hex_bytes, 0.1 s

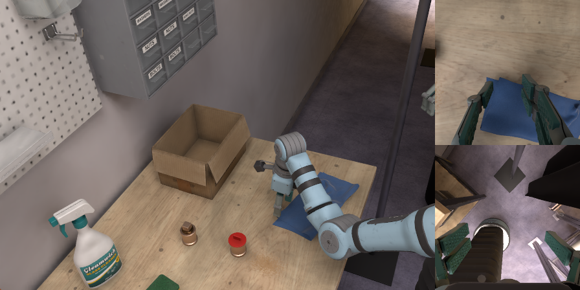R 611 801 1067, 0 100 0, 95 0 30, 120. L 87 904 819, -9 99 12, 43 -7 90, 50. Camera 1855, -6 64 77, 99 10 0

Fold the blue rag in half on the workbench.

8008008008008008000008007FF80080080080094D
